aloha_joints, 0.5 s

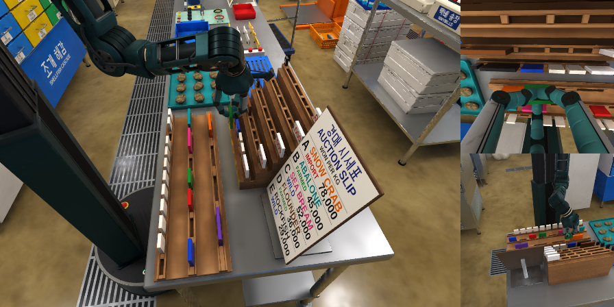R joints 44 11 94 42 -99 109, 390 -189 953, -3 8 -100, -80 -61 -3, 3, tips 0 -7 150, 6 3 150, -13 8 152. Torso joints 843. Base. Camera 115 -682 1411, 31 58 -75, 87 -49 -3
[0.767, 0.189, 1.639, 0.739, -1.720, 1.908, 0.02, 0.000, -0.007, 0.150, 0.006, 0.003, 0.150, -0.013, 0.008, 0.152, 0.843, 0.000, 0.000, 0.000]

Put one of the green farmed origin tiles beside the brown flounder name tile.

[0.691, 0.383, 1.311, 0.749, -1.580, 1.886, 0.04, 0.000, 0.006, 0.142, -0.015, -0.008, 0.135, 0.011, -0.006, 0.136, 0.843, 0.000, 0.000, 0.000]
